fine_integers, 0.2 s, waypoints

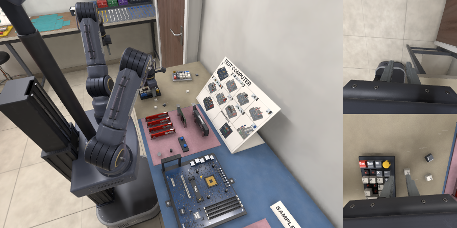R 333 241 52, 8 1 -100, 9 -100 0, 28. L 100 680 133, 0 0 -100, 100 -1 0, 29. Base. Camera 206 -588 770, 18 64 -74, 95 -30 -2
33260,24111,5203,-31322,-1422,-1261,2758,10045,67974,13278,22297,22081,20,2851,0,0,0

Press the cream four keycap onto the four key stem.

34138,22159,3219,-31116,-1959,-2927,2758,10060,67975,13288,22300,22086,19,2851,4,4,1
